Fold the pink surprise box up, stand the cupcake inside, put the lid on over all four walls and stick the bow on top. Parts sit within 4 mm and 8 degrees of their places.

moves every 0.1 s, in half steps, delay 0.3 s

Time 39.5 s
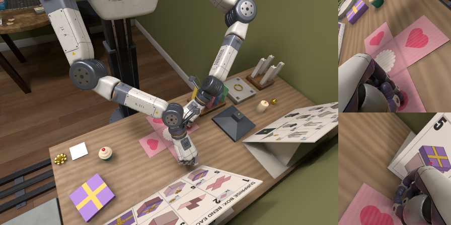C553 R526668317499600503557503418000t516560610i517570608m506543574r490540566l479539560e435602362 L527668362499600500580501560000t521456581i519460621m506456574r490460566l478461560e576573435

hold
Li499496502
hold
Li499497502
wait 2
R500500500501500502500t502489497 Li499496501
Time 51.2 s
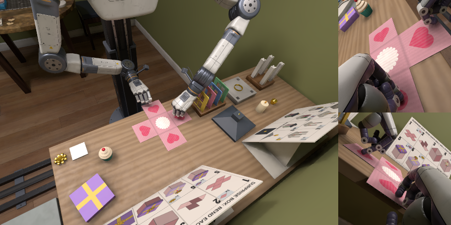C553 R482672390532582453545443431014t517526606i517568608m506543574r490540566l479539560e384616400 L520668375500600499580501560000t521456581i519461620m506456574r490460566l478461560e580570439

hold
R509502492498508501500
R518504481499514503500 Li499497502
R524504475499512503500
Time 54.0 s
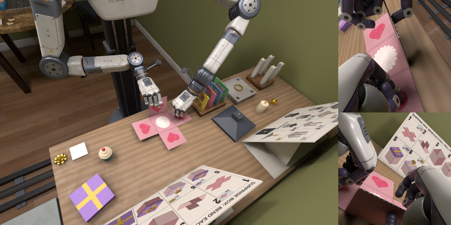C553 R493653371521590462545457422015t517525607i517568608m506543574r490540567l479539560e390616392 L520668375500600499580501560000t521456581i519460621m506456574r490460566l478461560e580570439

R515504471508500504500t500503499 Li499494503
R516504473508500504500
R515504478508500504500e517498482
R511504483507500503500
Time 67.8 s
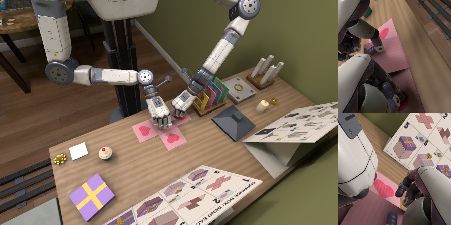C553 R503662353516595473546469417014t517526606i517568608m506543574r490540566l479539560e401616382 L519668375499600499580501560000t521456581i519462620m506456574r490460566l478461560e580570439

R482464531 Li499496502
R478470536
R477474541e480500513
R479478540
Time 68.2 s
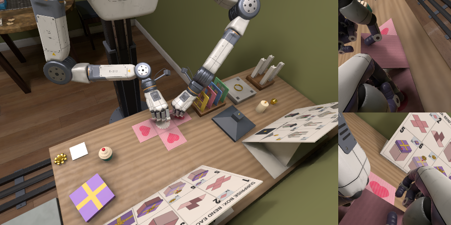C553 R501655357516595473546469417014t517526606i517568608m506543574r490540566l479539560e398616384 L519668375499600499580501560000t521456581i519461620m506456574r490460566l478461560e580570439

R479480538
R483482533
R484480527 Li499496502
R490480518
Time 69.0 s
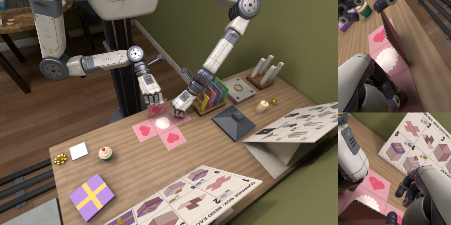C553 R493646369516595473546469417014t517526606i517568608m506543574r490540566l479539560e392616389 L519668375499600499580501560000t521456581i519461620m506456574r490460566l478461560e580570439

R489512512501498502500
R478524521
R476534518e473494503
R484534501
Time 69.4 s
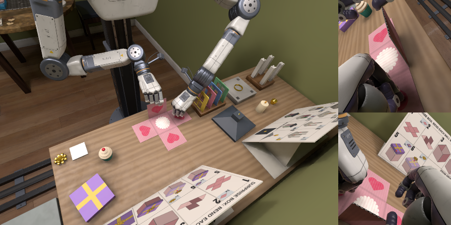C553 R493645369516595473546469417014t517526606i517568608m506543574r490540566l479539560e392616390 L519668375499600499580501560000t521456581i519461620m506456574r490460566l478461560e580570439

R499524484 Li499496502
R511512473
R524502460
R530502451 Li499496502
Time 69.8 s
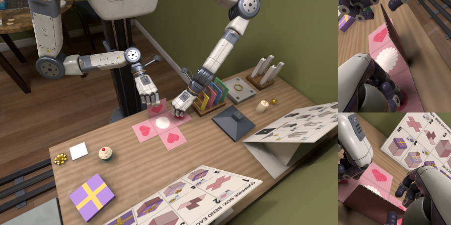C553 R489651372515595473547469417014t517526606i517568608m506543574r490540566l479539560e388615390 L519668375500600499580501560000t521456581i519461620m506456574r490460566l478461560e580570439

R533510445501500502500
R534522442502500503500e531498467 Li499497502
R531534449505500504500
R527540454508500504500
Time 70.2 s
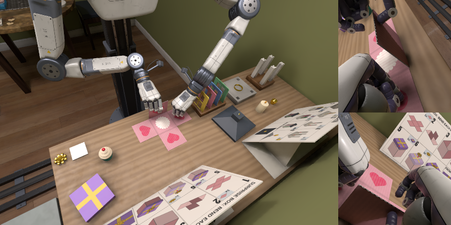C553 R494652364515595474547470417014t517526606i517568608m506543574r490540566l479539560e391615387 L519668375500600499580501560000t521456581i519461620m506456574r490460566l478461560e580570439

R520542465509500503500
R515538471509500503500
R511532481507500503500 Li499495502
R507526486505500504500
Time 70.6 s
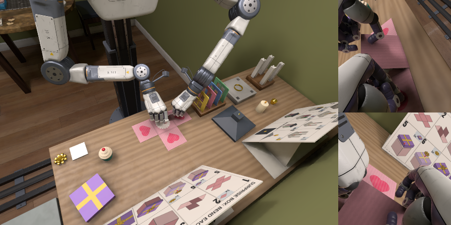C553 R499659355512597477547474416014t517526606i517568608m506543574r490540566l479539560e397615382 L519668375500600499580501560000t521456581i519462620m506456574r490460566l478461560e580570439

R506520491504500502500 Li499494502
R503522491505500504500 Li498494503
R502520492t501498503
Rt502497503 Li499495502
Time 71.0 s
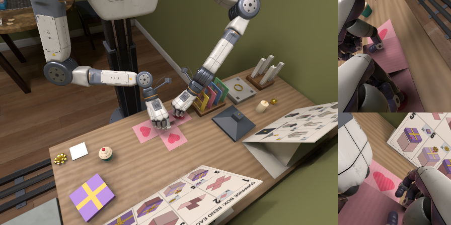C553 R501664351510598482548479415013t517527605i517568608m506543574r490540566l479539560e401615381 L519668375500600499580501560000t521456581i519461621m506456574r490460566l478461560e580570439

Rt502497504 Li499496501
Rt502496505 Li499494502
Rt502496506
R500508493
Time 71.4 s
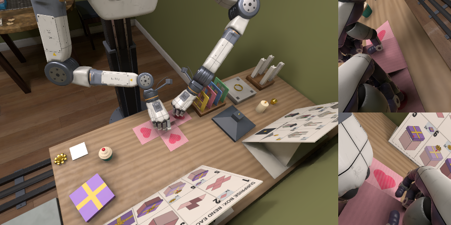C553 R502665351509598484548481415012t516528602i517568608m506543574r490540566l479539560e402615380 L519667375500600499580501560000t521456581i519460621m506456574r490460566l478461560e580570439

R502498492t503495506
R501490494t503495506e499496491
R499484503t502496506 Li499495502
R496478512
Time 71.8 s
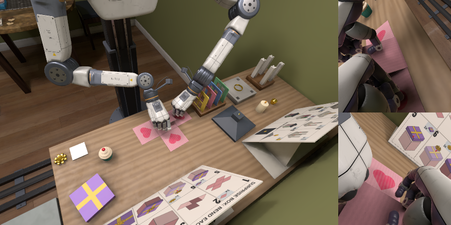C553 R502664351509598484548481415013t517527604i517568608m506543574r490540566l479539560e402615380 L519667375500600499580501560000t521456581i519460621m506456574r490460566l478461560e580570439

R494470520503500501500 Li499495502
R489464527504500502500t500501500
R486462533504500502500 Li499496502
R479466538504500502500t499503497
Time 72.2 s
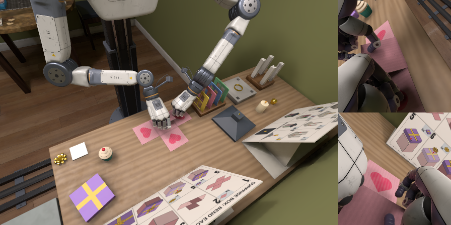C553 R501661352509598484548481414018t519522610i517568608m506543574r490540566l479539560e401615379 L519668375499600500580501560000t521456581i519460620m506456574r490460566l478461560e580570439

R479470540505500504500e486502507 Li499497502
R477474541505500504500t499502497 Li499498501
R480480539505500504500
R483484535
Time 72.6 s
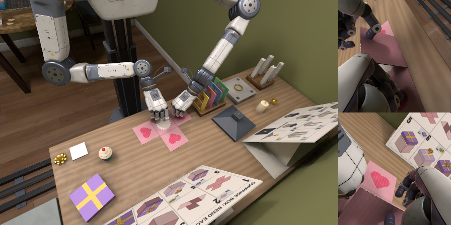C553 R498653358508599487548485414016t518525609i517568608m506543574r490540566l479539560e399615381 L519668375499600499580501560000t521456581i519460620m506456574r490460566l478461560e580570439

R488482529504500502500
R493482522505500504500 Li499498501
R497480514507500503500 Li500499501
R499484506
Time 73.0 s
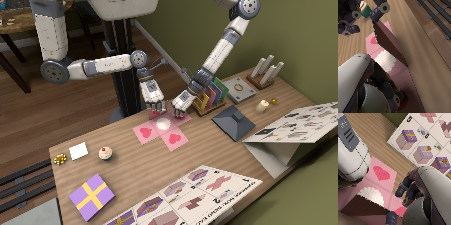C553 R494649366506599489549488414015t518526607i517568608m506543574r490540566l479539560e396615383 L519668375499600499580501560000t521456581i519460620m506456574r490460566l478461560e580570439

hold
R502500499501500502500
hold
hold
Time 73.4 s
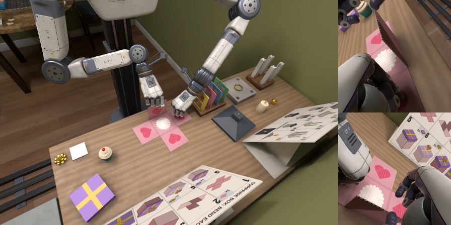C553 R493646369505600492549491413015t518526607i517568608m506543574r490540566l479539560e397616384 L519668375499600499580501560000t521456581i519461620m506456574r490460566l478461560e580570439

R490512507497494499500
R480524513496488498500 Li499498501
R482534509493490497500
R497532499492496496500e479494497
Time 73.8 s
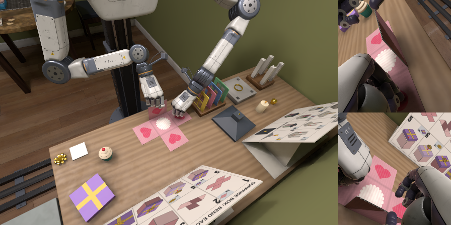C553 R493646369504600493549492413015t518526607i517568608m506543574r490540566l479539560e397616384 L519668375499600499580501560000t521456581i519461620m506456574r490460566l478461560e580570439

R513522487491500494500
R523512473491500494500 Li499497501
R529506460494500494500
R532506450495500496500
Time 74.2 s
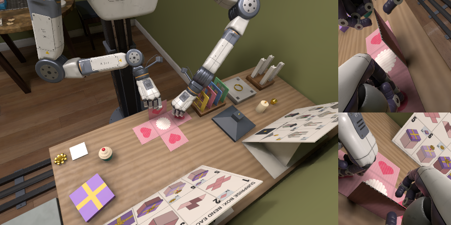C553 R491652370507599488553486417015t518526607i517568608m506543574r490540566l479539560e392615384 L519668375500600499580501560000t521456581i519461620m506456574r490460566l478461560e580570439

R533512448
R532522450
R529530457e525496479 Li499498501
R525534465
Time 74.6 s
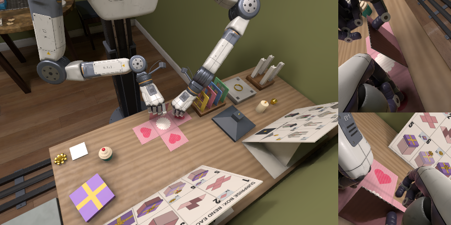C553 R496653362510598484553481417015t518526607i517568608m506543574r490540566l479539560e394614382 L519668375499600499580501560000t521456581i519461620m506456574r490460566l478461560e580570439

R520534472 Li499499501
R515532478
R509524485
R505516489t499501500
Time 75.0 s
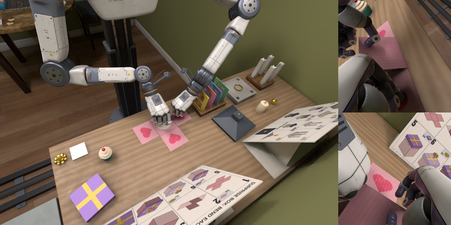C553 R501659354510598484553481417015t517526607i517568608m506543574r490540566l479539560e399614378 L519668375499600499580501560000t521456581i519461620m506456574r490460566l478461560e580570439

R504508495
Li499498501
hold
Li499497501
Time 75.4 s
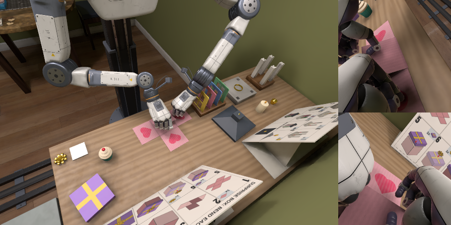C553 R503663351510598484553481417014t517526606i517568608m506543574r490540566l479539560e401614378 L519668375499600499580501560000t521456581i519461620m506456574r490460566l478461560e580570439

hold
hold
hold
Rt501501500
hold
hold
hold
Li499498501
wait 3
Li499499501
hold
Rt501500500
hold
Li499498501
Li499497501
Rt500500501
Li499496502
hold
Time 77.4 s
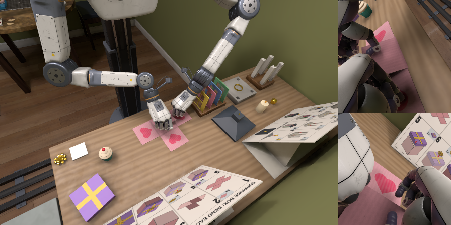C553 R503663351510598484553481417014t518526606i517568608m506543574r490540566l479539560e402614378 L519668375499600499580501560000t521456581i519461620m506456574r490460566l478461560e580570439

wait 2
Li499496502
Li499495502
hold
Li498494502
R498498501
R496490505t500499500
R493478512t500499500
R491468515501500502500
R489464519504500502500 Li499495502
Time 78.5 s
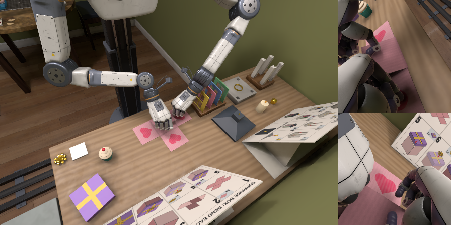C553 R503663351510598484553481417014t517526607i517568608m506543574r490540566l479539560e402614378 L519668375499600499580501560000t521456581i519460620m506456574r490460566l478461560e580570439

R486466526505500504500 Li499496502
R483470533505500504500e488500500
R479474540505500504500t500501500 Li499497502
R478476539504500502500
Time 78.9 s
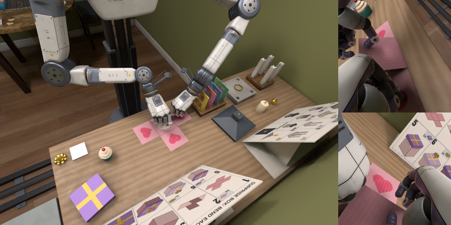C553 R501657354510598485553482417015t517525607i517568608m506543574r490540566l479539560e400614378 L519668375499600499580501560000t521456581i519460620m506456574r490460566l478461560e580570439

R481478536504500502500 Li499497502
R485478529505500504500
R489478524505500504500
R494476516505500504500
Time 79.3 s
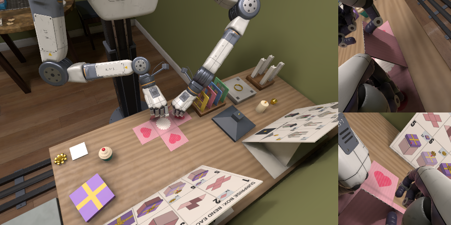C553 R497652361508599488553486417015t517526607i517568608m506543574r490540566l479539560e397614380 L519668375499600499580501560000t521456581i519461620m506456574r490460566l478461560e580570439

R498478511505500504500
R501484504 Li499495502
R501492502
Li498494502
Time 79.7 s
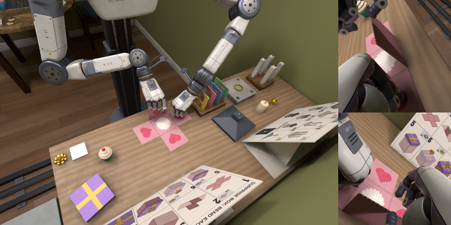C553 R494647367506599491553489416014t517526607i517568608m506543574r490540566l479539560e396615381 L519668375499600499580501560000t521456581i519461621m506456574r490460566l478461560e580570439

hold
Li498494503
hold
Rt500497504i499504506m500500504
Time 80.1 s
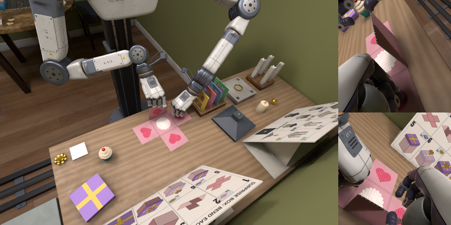C553 R494645367505600492554491416014t517526607i517568608m506543574r490540566l479539560e397615381 L519668375499600499580501560000t521456581i519461620m506456574r490460566l478461560e580570439

Rt500488513i499515515m499504521
Rt500474517i502528516m499527543
Rt500469511i505529508m500552543 Li498493502
Rt499475503i506519501m500551525
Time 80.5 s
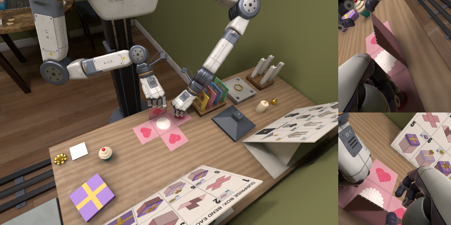C553 R494645367504600492554491416018t517524609i517571612m506543578r490540566l479539560e397615381 L519668375499600499580501560000t521456581i519461621m506456574r490460566l478461560e580570439

Rt498487499i505506500m501536506 Li498492503
Ri503503500m501517500
hold
Rt499505501i500493501m501493500 Li498494503
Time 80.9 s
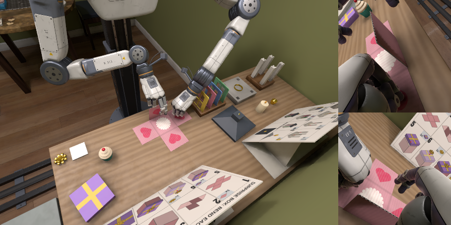C553 R494645367504600492554491416094t517490624i522604624m505595626r490540566l479539560e397615381 L519668375499600500580501560000t521456581i519460620m506456574r490460566l478461560e580570439

R500504500503500501500t500511501i500489501m500488500
R499508503t500515501i500487500m500488500
R499514503505500504500t500512500i500490500m500488500 Li499494502
R499518506508498504500t500511500i500489500m500488500
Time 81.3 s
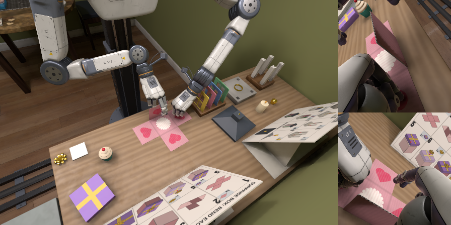C553 R494645367504600492554491416094t515491624i523600626m506601625r490540566l479539560e397615381 L519668375499600500580501560000t521456581i519460621m506456574r490460566l478461560e580570439

R499520506508498504500t500513500i500488500m500488500e502498496
R499520506508500504500t500512500i500489500m500488500
R499518506t500511500i500488500m500488500
R499514503504500502500t500509500i500488500m500488500
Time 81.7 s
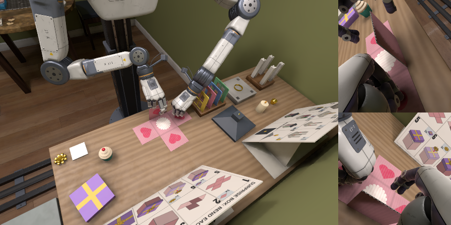C553 R494648368502600496554496416062t515508624i524585626m506585625r490540566l479539560e397615382 L519668375499600500580501560000t521456581i519460620m506456574r490460566l478461560e580570439

Rt500509500i500494500m500495500 Li499495503
R500502500503500501500t500505500i500495500m500494500 Li499496502
Rt500504500i500497500 Li499497502
Rt500503499i500497499m500497499 Li499498501
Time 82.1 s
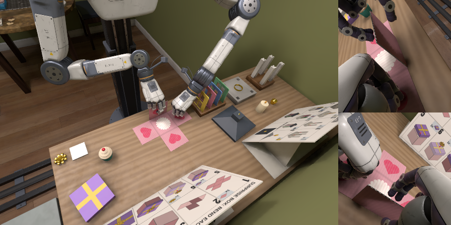C553 R493651370500600499554499416033t515522625i524569626m506570626r490540566l479539560e397615382 L519668375499600499580501560000t521456581i519460620m506456574r490460566l478461560e580570439

Rt501516496i499491498m500493497r500501498l500500498 Li499499501
R502500499t500504500i500495500m500495500r499500500l500500499
Rt499501501m500497501l500500501
R502500496t499498502i501498501m500498502r500500501l500500501
